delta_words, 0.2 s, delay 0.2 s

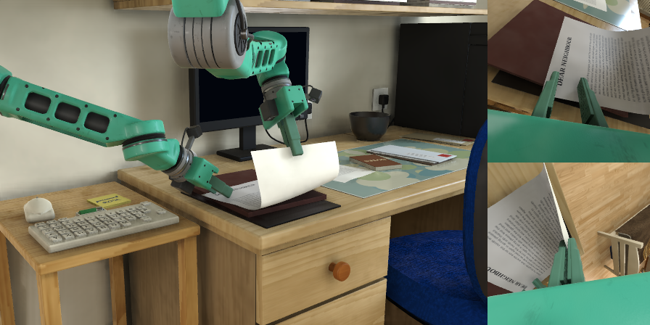R 110 252 1073, 25 87 -43, 43 -50 -75, 1. L -45 335 1122, 58 58 57, 70 -1 -71, 34. Base. Camera 360, 0 23 97, 100 0 0

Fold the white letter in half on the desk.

R left 14 down 8 away 11 tipnear 8 ccw 5 tipright 5 close 1 L left 2 down 5 tipnear 1 open 1 B500500500
